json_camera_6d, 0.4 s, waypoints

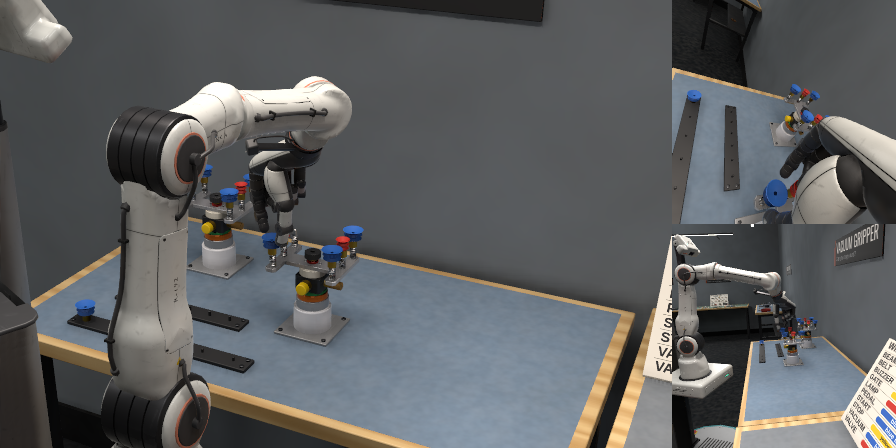R -115 10 1706, -2 93 38, -48 -34 81, 29, tips 21 31 176, 21 103 178, 9 61 105, -14 57 93, -30 56 85. Camera 917, 1 -91 -41
{"arm": {"position": [-0.115, 0.010, 1.706], "rotation": [-0.878, 0.163, -0.451, -0.479, -0.343, 0.808], "gripper": 0.029, "thumb": [0.021, 0.031, 0.176], "index": [0.021, 0.103, 0.178], "middle": [0.009, 0.061, 0.105], "ring": [-0.014, 0.057, 0.093], "little": [-0.030, 0.056, 0.085]}}

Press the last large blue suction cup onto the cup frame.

{"arm": {"position": [-0.156, -0.018, 1.695], "rotation": [-0.878, 0.161, -0.452, -0.479, -0.342, 0.809], "gripper": 0.030, "thumb": [0.021, 0.030, 0.177], "index": [0.021, 0.102, 0.178], "middle": [0.009, 0.061, 0.105], "ring": [-0.014, 0.057, 0.093], "little": [-0.030, 0.056, 0.085]}}
